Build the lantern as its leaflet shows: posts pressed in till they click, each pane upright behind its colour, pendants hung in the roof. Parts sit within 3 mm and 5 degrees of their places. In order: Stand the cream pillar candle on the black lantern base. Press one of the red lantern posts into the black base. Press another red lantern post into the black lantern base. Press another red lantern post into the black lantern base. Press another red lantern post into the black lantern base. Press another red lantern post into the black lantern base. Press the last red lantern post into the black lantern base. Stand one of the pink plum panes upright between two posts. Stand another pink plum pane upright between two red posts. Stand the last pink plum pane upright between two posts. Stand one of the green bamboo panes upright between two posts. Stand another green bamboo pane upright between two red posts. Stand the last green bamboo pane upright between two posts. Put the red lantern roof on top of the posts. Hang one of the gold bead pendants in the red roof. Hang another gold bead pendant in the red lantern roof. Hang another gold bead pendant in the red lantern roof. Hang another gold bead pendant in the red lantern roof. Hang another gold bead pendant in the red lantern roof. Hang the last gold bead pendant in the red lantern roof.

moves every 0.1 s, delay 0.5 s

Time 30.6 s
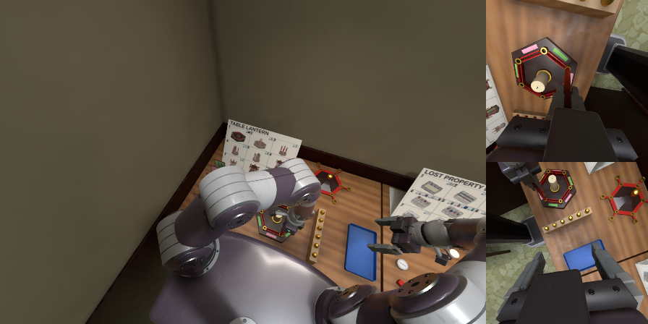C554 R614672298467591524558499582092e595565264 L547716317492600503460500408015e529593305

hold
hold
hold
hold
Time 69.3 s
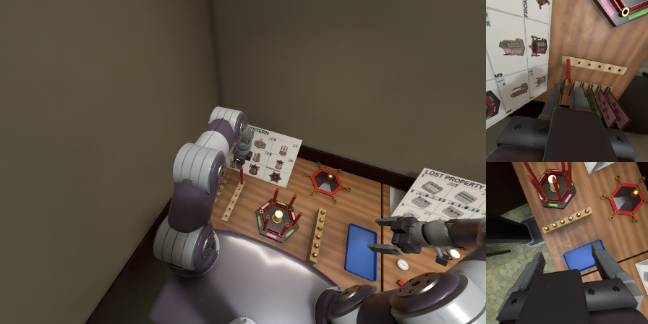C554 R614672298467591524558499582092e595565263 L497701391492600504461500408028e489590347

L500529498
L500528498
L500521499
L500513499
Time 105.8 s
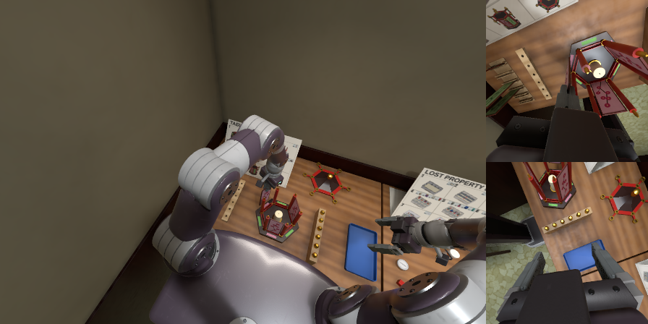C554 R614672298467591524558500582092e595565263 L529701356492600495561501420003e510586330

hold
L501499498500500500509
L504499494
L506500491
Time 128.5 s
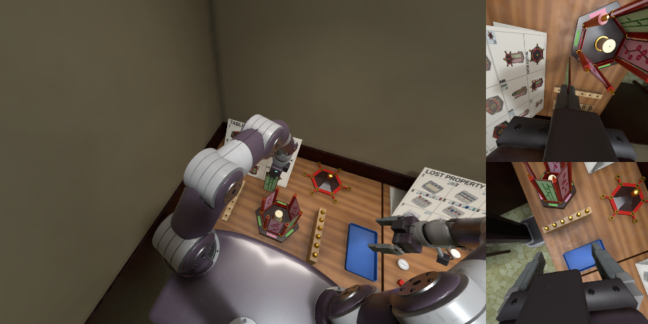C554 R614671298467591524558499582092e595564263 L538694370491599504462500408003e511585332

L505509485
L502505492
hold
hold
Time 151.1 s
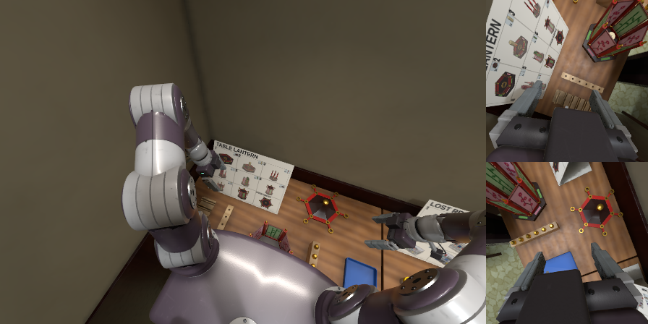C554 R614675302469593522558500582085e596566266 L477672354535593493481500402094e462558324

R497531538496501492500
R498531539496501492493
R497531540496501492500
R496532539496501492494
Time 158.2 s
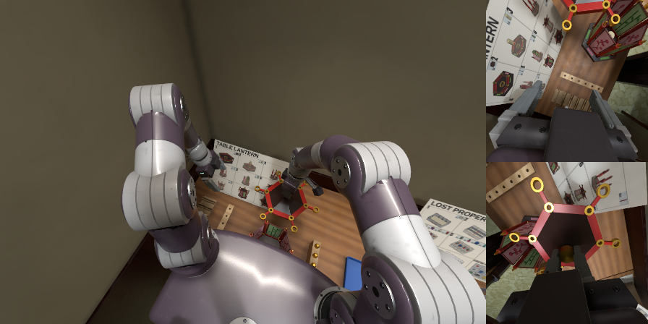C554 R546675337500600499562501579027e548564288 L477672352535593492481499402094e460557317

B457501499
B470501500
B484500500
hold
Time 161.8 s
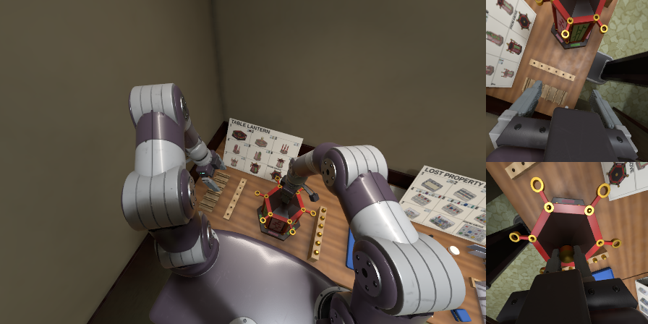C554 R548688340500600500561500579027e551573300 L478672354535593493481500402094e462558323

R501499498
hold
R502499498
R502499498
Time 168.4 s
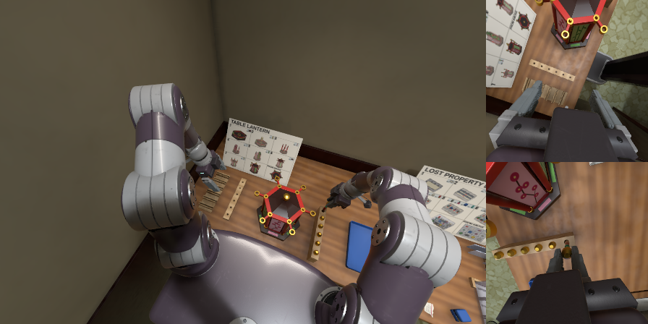C554 R602707344484598508539499592020e589593301 L477672353535593493481500402094e462558323

R461472515
R451488519
R449497521
R451498522
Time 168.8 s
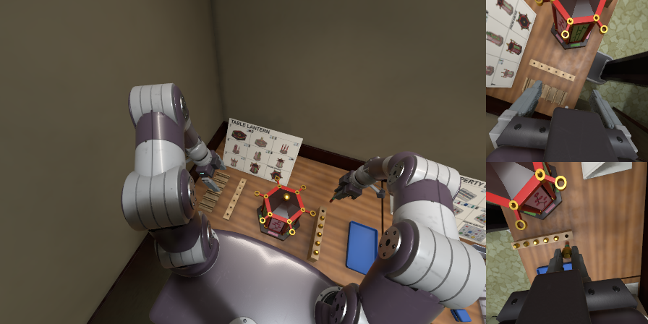C554 R602686344484598508539499592020e587580298 L477672353535593493481500402094e462558323

R451499523
R450498524
R449498525
R448500524
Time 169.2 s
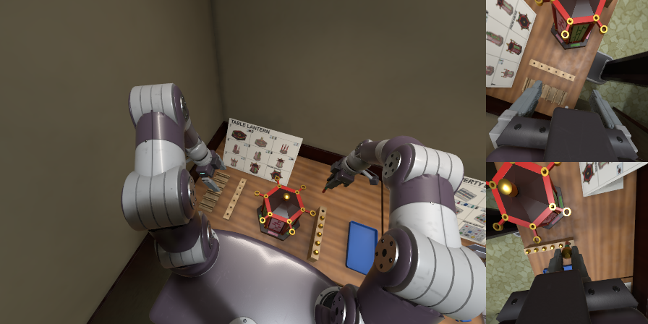C554 R584674351485599507539500592020e575571299 L477672353535593493481500402094e462558323

R452503522
R459506519
R472509513
R485509507
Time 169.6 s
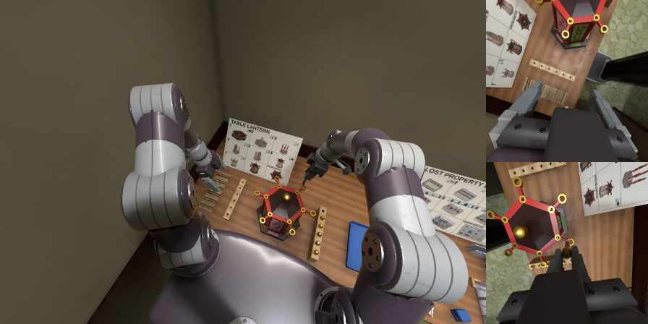C554 R567674360484599506539500592020e566573303 L477672353535593493481500402094e462558323

R494506502
hold
hold
hold
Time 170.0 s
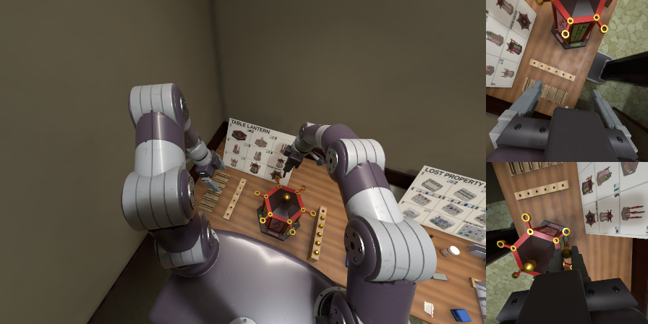C554 R545676371484599506539500592020e555581310 L477672353535593493481500402094e462558323

R501504498
R501509496
R501510496
R501509497
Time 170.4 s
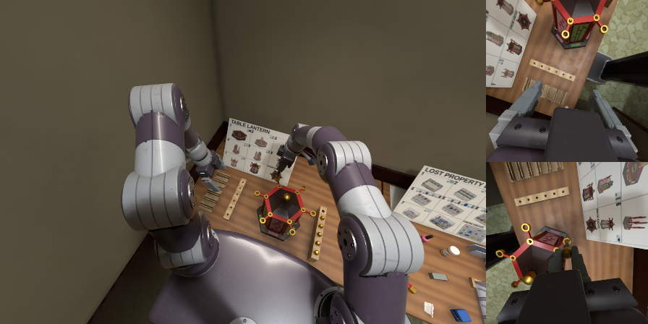C554 R543679372484598507539500592020e554583311 L477672353535593493481500402094e462558323

R501510498
R500513498
R500519497
R501525496
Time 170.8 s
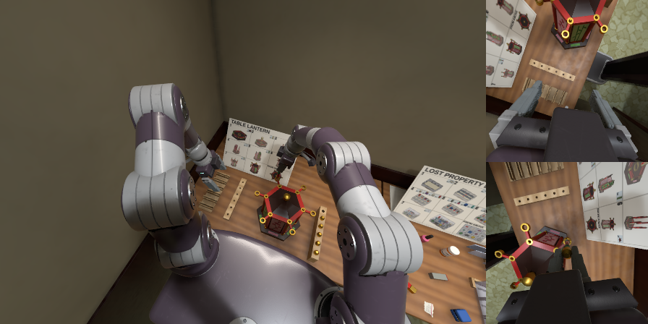C554 R543681372484598507539500592020e554584311 L477672353535593493481500402094e462558323

R501527495
R502525496
R501519497
R501511497
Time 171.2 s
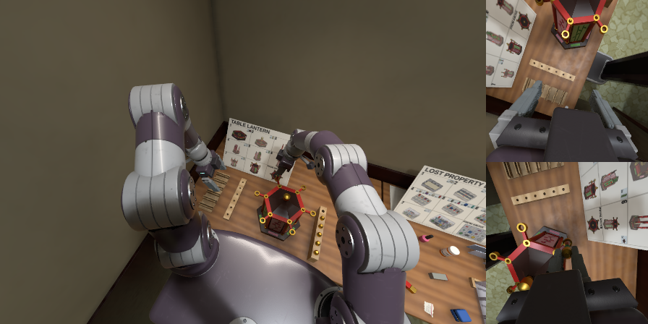C554 R543687372484598507539500592020e554588313 L477672353535593493481500402094e462558323

R501504497
hold
hold
R501499498500500500514
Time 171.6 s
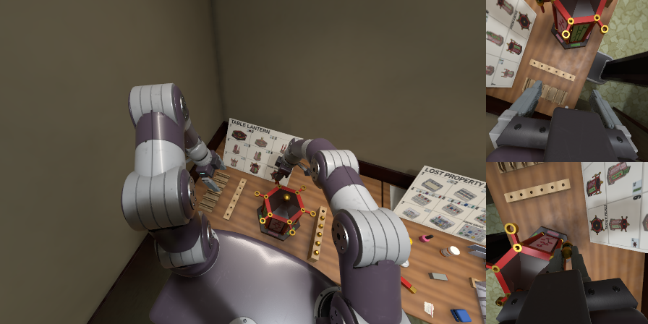C554 R543697371484598507539500592020e554594314 L477672353535593493481500402094e462558323

R501499498500500500512
R501499498
hold
hold
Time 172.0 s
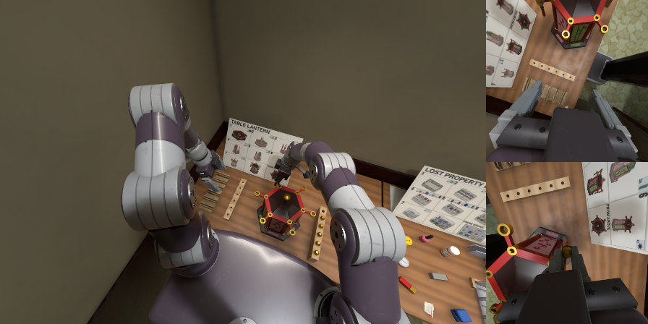C554 R543700371484598507539500592020e554597314 L477672353535593493481500402094e462558323

hold
R501490498
R504480497
R515478489
R527483479
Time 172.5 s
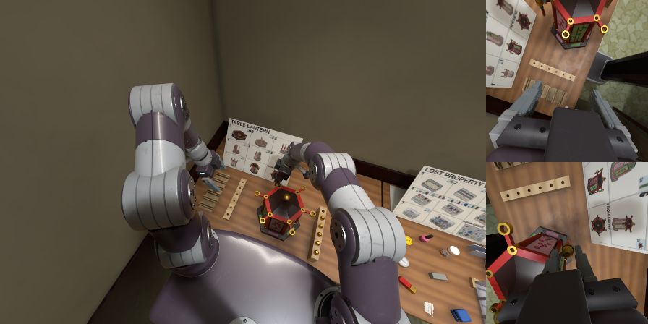C554 R543700371484598507539500592032e554597314 L477672353535593493481500402094e462558323

R538490472
R543496468
R546500466
R547501466
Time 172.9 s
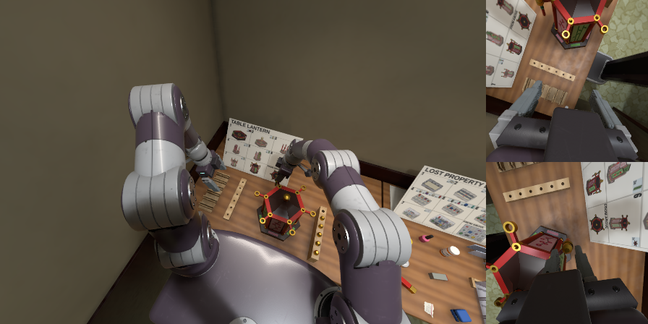C554 R544695370484598508539499592032e554593313 L477672353535593493481500402094e462558323

R546500466
R544498467499500499500
R545498466e525495481 Le500500501
R546501465
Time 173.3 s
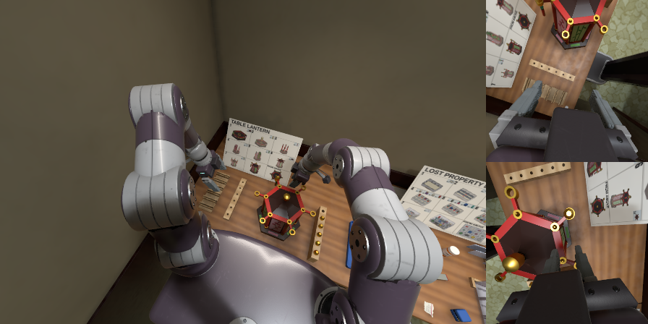C554 R560691359483598508539499592032e562584308 L477672353535593493481500402094e462558323

R545510467
R539522473
R526538482
R512549491
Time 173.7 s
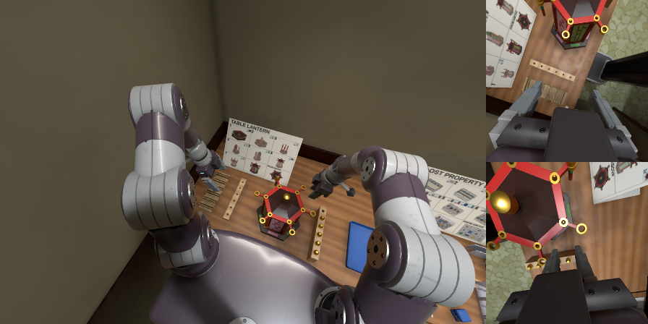C554 R581691343484598508539499592032e576579299 L477672353535593493481500402094e462557323

R503552498
R499548500
R499534500
R500520499
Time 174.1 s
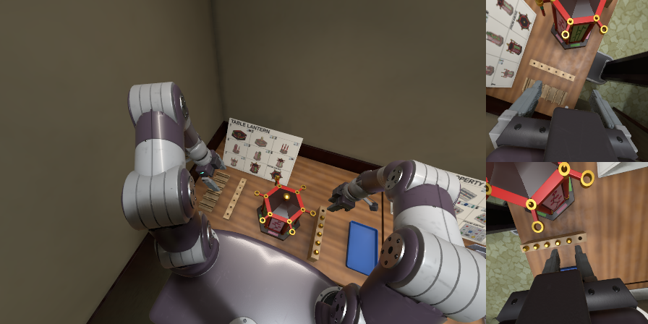C554 R597700333483598507539500592032e587585296 L477671354535593493481500402094e462557324

R500509499
hold
hold
hold
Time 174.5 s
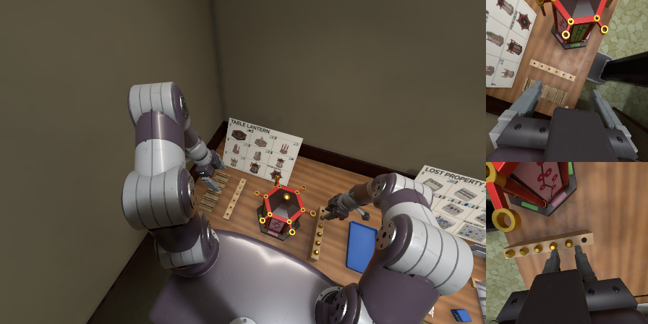C554 R597719332484598506539501592032e589602299 L477671353535593493481500402094e462557323

R500505500
R500512501
R500518501
R500519501
R500515500
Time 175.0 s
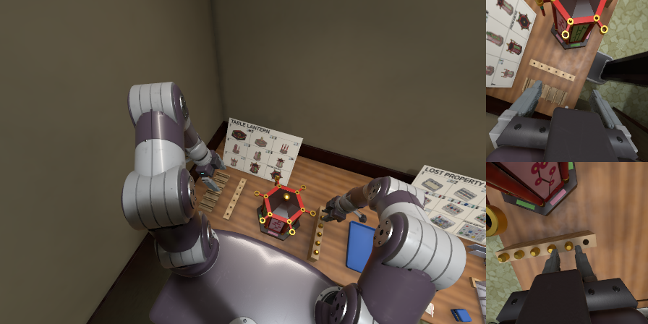C554 R597722332484598507539500592032e590604299 L477671353535593493481500402094e462557323

R500510500
R500505499
hold
hold
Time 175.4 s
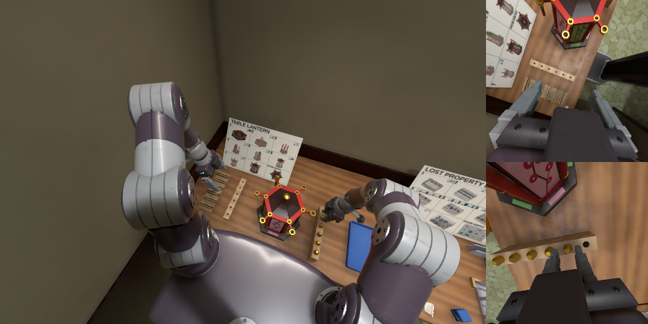C554 R598726333484598507539500592032e590609300 L477671353535593493481500402094e462557323

R500499499500500500468
hold
hold
hold
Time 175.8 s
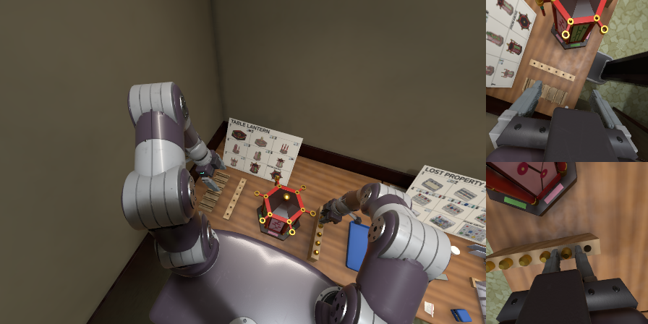C554 R598732333484598507539500592032e590614300 L477671353535593493481500402094e462557323

hold
hold
R500491499
R500481499
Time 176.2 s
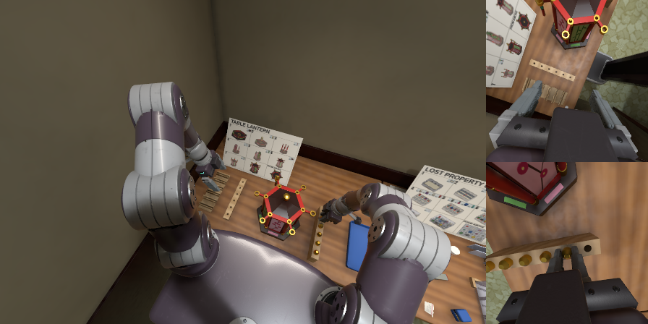C554 R598732333484598507539500592020e590614300 L477671353535593493481500402094e462557323

R500469499
R500460499
R500453500
R501450501
R501449500
R500449498
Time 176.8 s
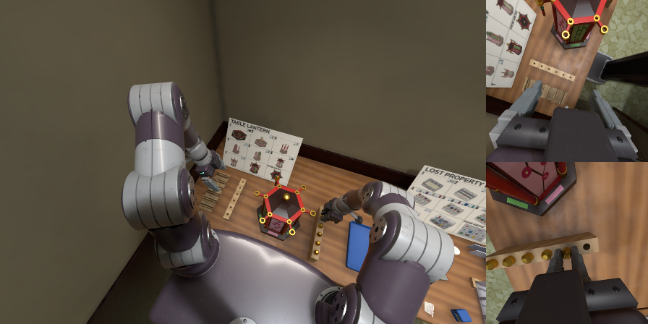C554 R598726333484599507539500592020e589607300 L477671353535593493481500402094e462557323

R498446498
R495445499
R490448502
R482453508
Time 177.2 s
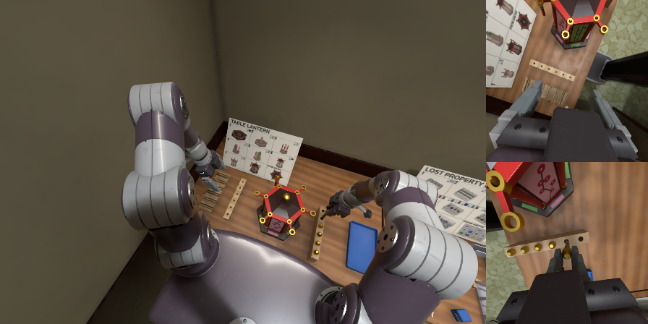C554 R598707334485599508539499592020e588589297 L477671353535593493481500402094e462557323

R469470515
R458487521
R451497523
R449499524
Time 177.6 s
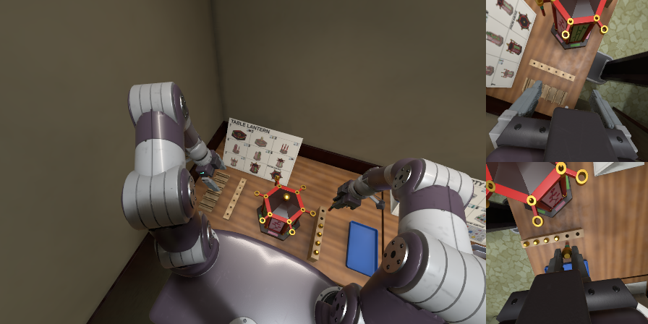C554 R597687334485599508539499592020e585575292 L477671353535593493481500402094e462557323

R449498522
R449497520
R449497517
R448497514
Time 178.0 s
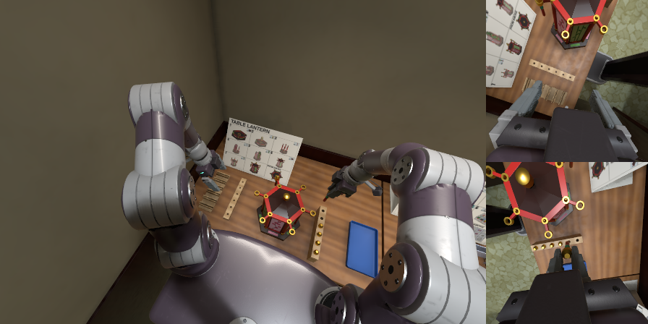C554 R583674341485599507539500592020e573567293 L477671354535593493481500402094e462557324

R448498509
R447499504
R446498497
R448497493
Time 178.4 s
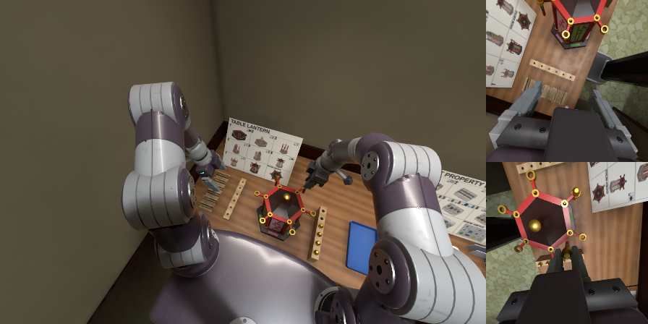C554 R564673349485599506539500592020e565568297 L477671353535593493481500402094e462557323

R452502492
R459508494
R472510497
R484510500
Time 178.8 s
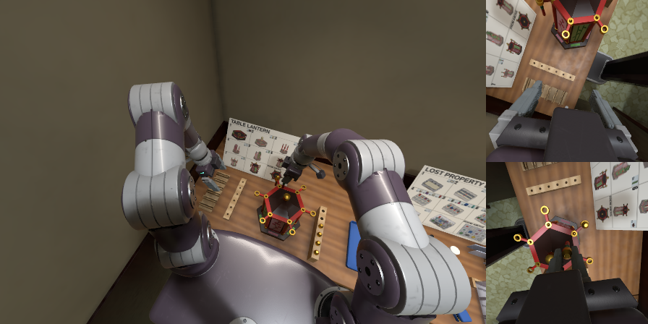C554 R542673354485599507539500592020e553569299 L477671353535593493481500402094e462557323

R494506500
hold
hold
hold
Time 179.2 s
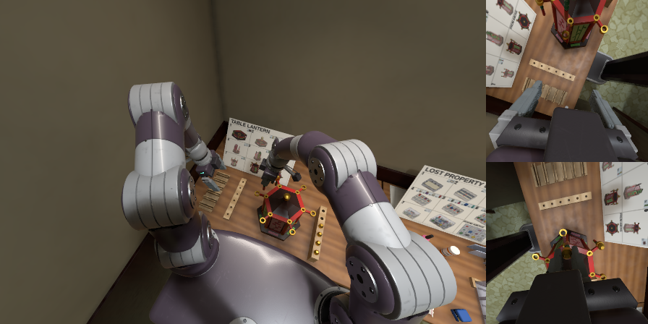C554 R520675352485599507539500592020e541571300 L478671353535593493481500402094e462557324

hold
R500499499
R500502499
R499507498
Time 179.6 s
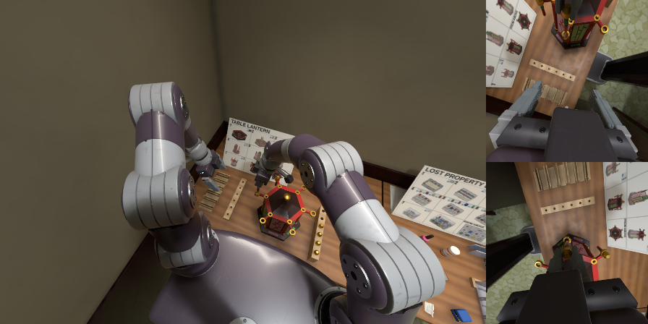C554 R518677352484599507539500592020e540572300 L478671353535593493481500402094e462557323

R499509497
R500509497
R501508497
R501508498
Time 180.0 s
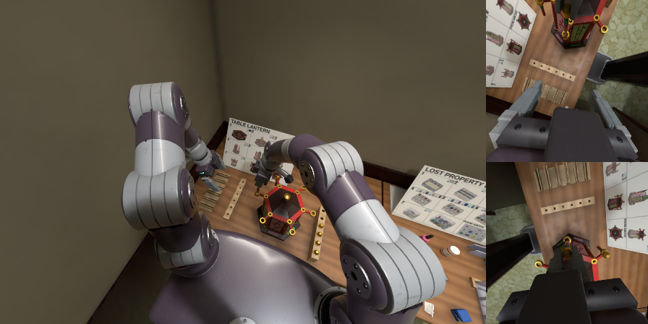C554 R518677352484599507539500592020e540572300 L478671353535593493481500402094e462557323

R501510498
R501515498
R501520498
R502523498
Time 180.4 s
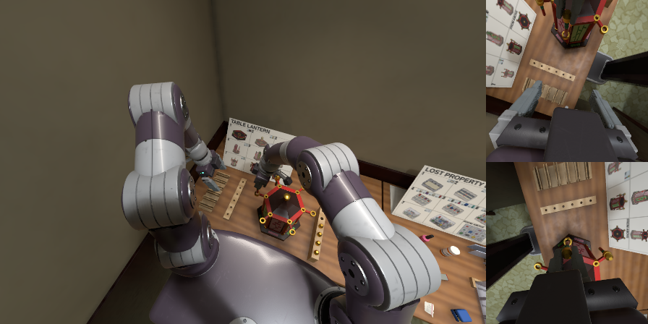C554 R517681352484599507539500592020e539574301 L478671353535593493481500402094e462557323

R502523498
R501520498
R500515497
R500511497
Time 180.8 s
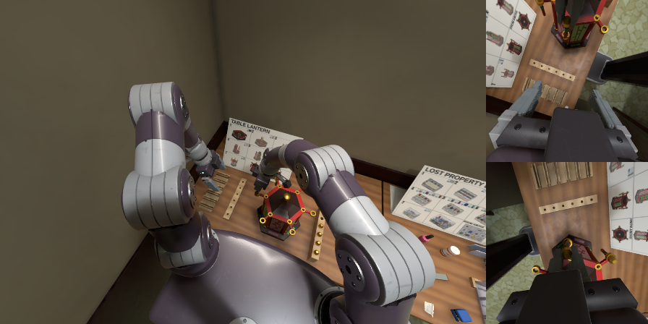C554 R517686352484599507539500592020e539578302 L478671353535593493481500402094e462557323

R500506498
hold
hold
hold
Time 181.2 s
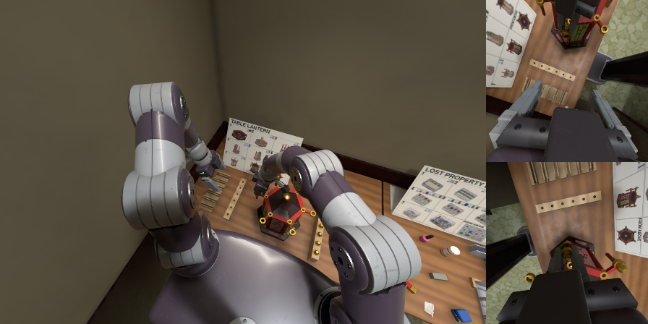C554 R518696351484599507539500592020e539585305 L478671353535593493481500402094e462557323

R501499498500500500515
R501499498500500500512
hold
hold
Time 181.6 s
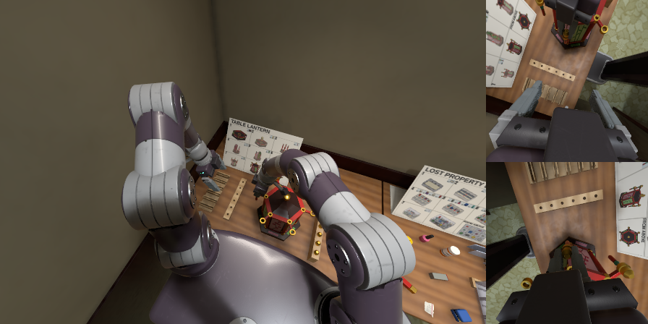C554 R517699351484598507539500592020e538588306 L478671353535593493481500402094e462557323

hold
hold
R500490499
R502481500
R515478501
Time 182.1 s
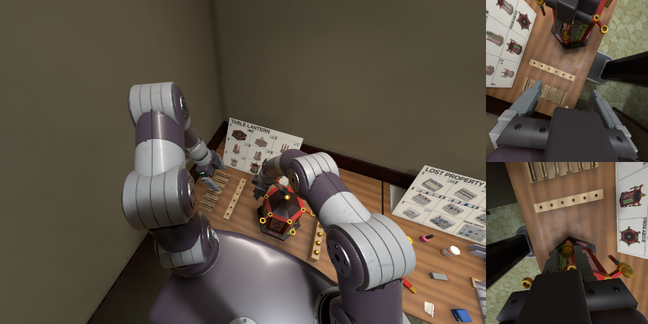C554 R517699351484599507539500592032e538587306 L478671353535593493481500402094e462557323

R530480503
R543488506
R551497509
R555501507
R556501502
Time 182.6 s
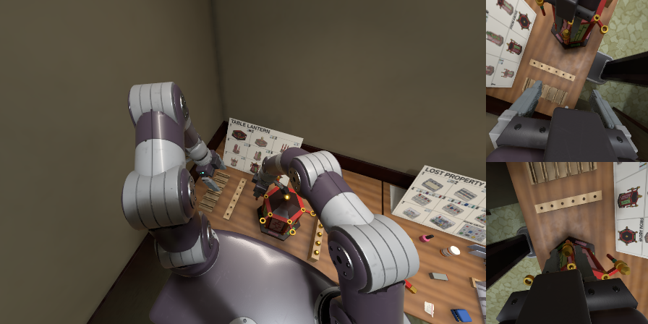C554 R518695351484598507539500592032e539585305 L478671353535593493481500402094e462557323

R555501494
R553501485
R550500475
R547499469
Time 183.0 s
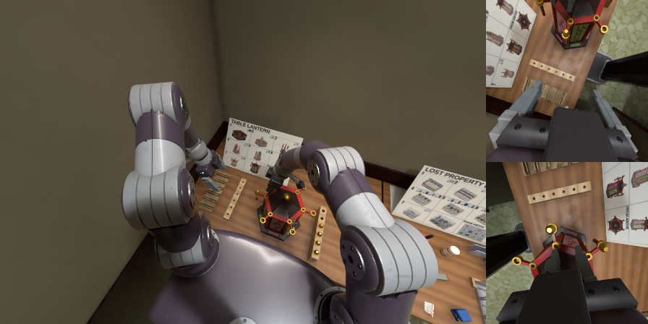C554 R534690355484598507539500592032e549581305 L478671353535593493481500402094e462557324

R543499465
R542499464
R541499464
R541501464
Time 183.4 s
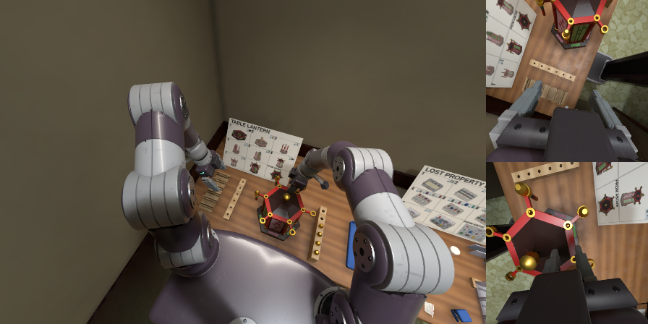C554 R557691353483598507539500592032e562581304 L477671353535593493481500402094e462557323

R538510465
R532522469
R519537480
R507548491
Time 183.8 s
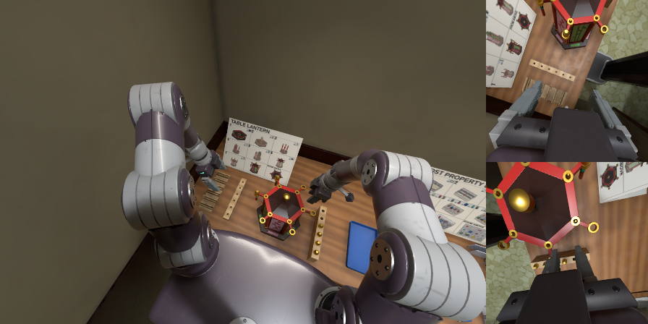C554 R578691338484598508539499592032e576576295 L477671353535593493481500402094e462557323

R501551496
R500546496
R500533497
R500520499
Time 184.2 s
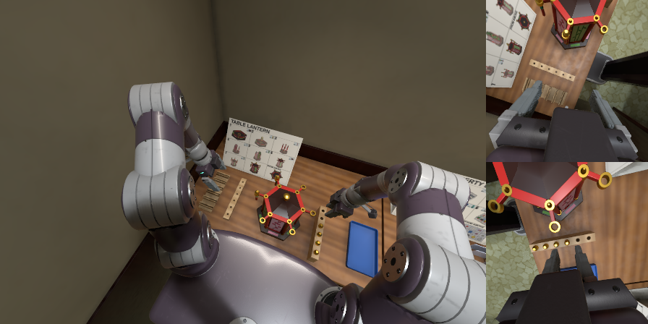C554 R592697325483598507539500592032e585582292 L477671354535593493481500402094e462557324

R500509499
hold
R500500499
hold
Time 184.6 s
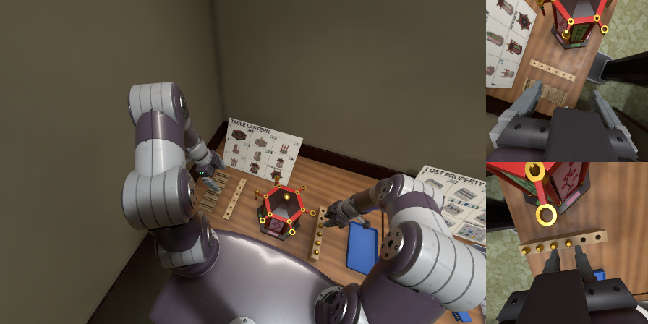C554 R593717323483598506539501592032e588598295 L477671353535593493481500402094e462557323

hold
hold
R499506500
R499514501
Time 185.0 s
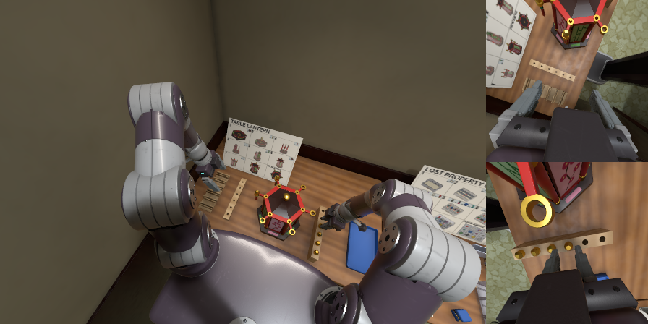C554 R593721323484598507539500592032e588600295 L477671353535593493481500402094e462557323

R500519500
R501520499
R501516498
R501510498
R500504498
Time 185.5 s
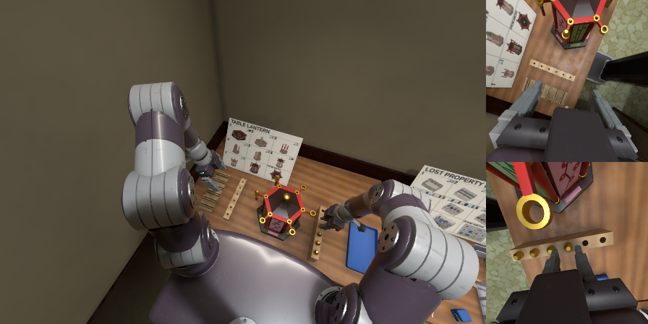C554 R593724324484598507539500592032e588603296 L477671353535593493481500402094e462557324

hold
hold
R500499499500500500468
hold
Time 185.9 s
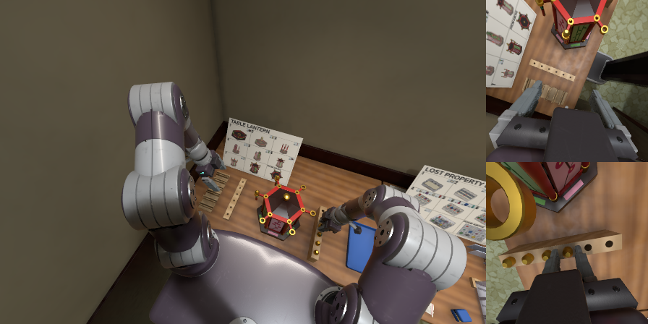C554 R593731323484598507539500592032e589609296 L477671353535593493481500402094e462557323

hold
hold
hold
hold
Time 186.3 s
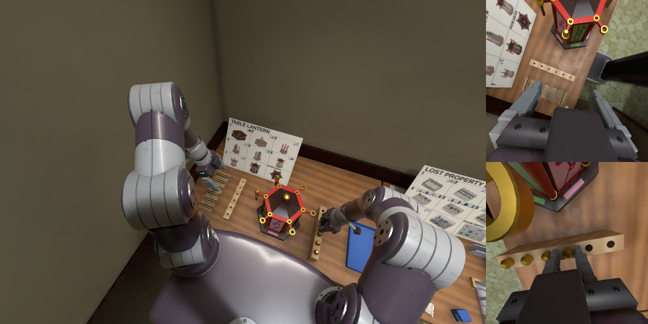C554 R593731323484599507539500592030e589610296 L477671353535593493481500402094e462557323

R500491500
R499480500
R499467500
R499458500
R500454500
R500452500
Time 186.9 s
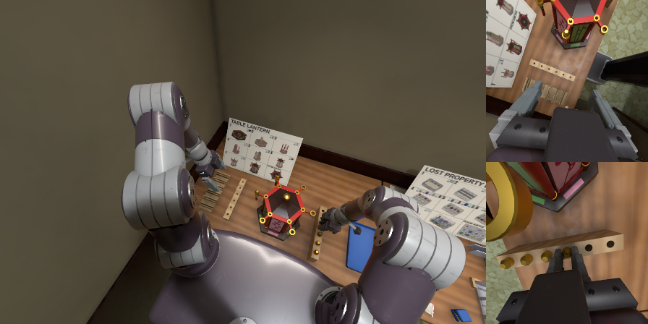C554 R593731323484599507539500592020e589610296 L477671353535593493481500402094e462557323

R499449501
R498446502
R499444501
R499446502
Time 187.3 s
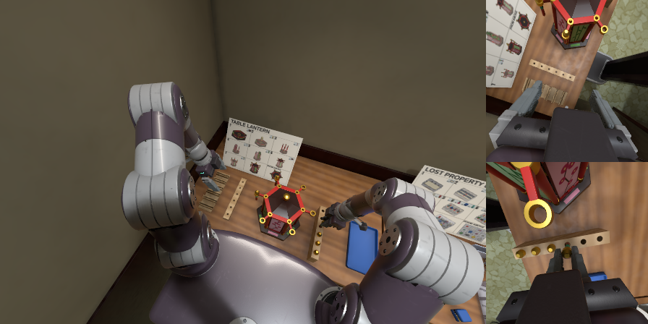C554 R593716324485599507539499592020e588598295 L477671353535593493481500402094e462557323

R495451509
R489459519
R482474533
R475489543
